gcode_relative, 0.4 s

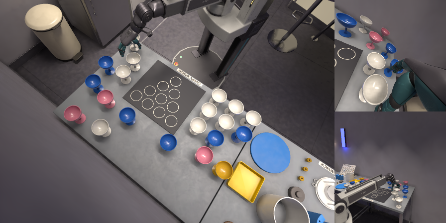R 735 50 155, 0 0 -100, 100 -4 0, 93, tips 15 -10 122, 24 103 119, 6 105 123, -9 32 78, -19 32 71. Base. Camera 940 718 981, -22 -27 -94, -85 52 5

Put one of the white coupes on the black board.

G91 G1 X-1.8 Y8.9 Z-24.7 A-0.1 B0.0 C-0.4 S93.1
